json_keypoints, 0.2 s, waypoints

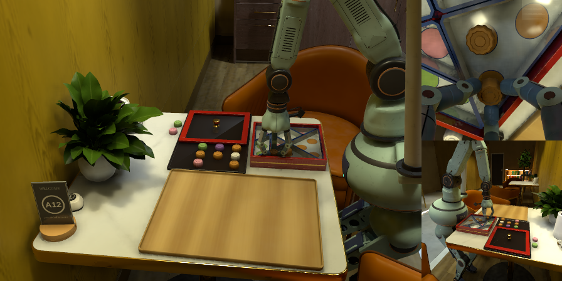R 267 33 795, 0 0 -100, -18 98 0, 26, tips 0 -22 146, 17 10 146, -18 10 146. Base. Camera 93 1235 1538, 26 -82 -50, -96 -29 -2
{"arm": {"points": [267.2, 32.8, 914.9, 271.2, 10.1, 795.0, 263.2, 54.9, 794.9], "thumb": [0.0, -22.0, 146.5], "index": [16.8, 9.6, 146.5], "middle": [-18.3, 10.1, 146.3]}, "base": [0.0, 0.0, 0.000]}

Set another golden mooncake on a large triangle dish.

{"arm": {"points": [267.0, 32.8, 915.1, 271.1, 9.7, 795.2, 263.0, 55.2, 795.1], "thumb": [0.0, -23.0, 146.5], "index": [17.8, 9.6, 146.5], "middle": [-19.3, 11.1, 146.3]}, "base": [-0.2, 0.1, 0.000]}
